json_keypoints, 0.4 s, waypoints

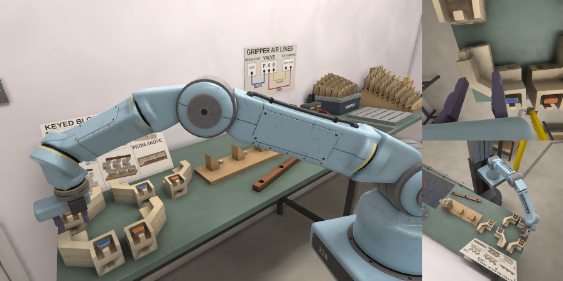R 748 -207 95, 10 -17 -98, -89 -45 -1, 40. Camera 479 292 455, -13 -92 -37, -98 17 -8
{"arm": {"points": [735.5, -187.2, 212.4, 774.4, -193.3, 95.1, 720.7, -220.7, 94.2]}}

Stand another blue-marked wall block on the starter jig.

{"arm": {"points": [764.8, -164.4, 201.2, 800.9, -170.2, 83.0, 746.6, -196.5, 83.1]}}
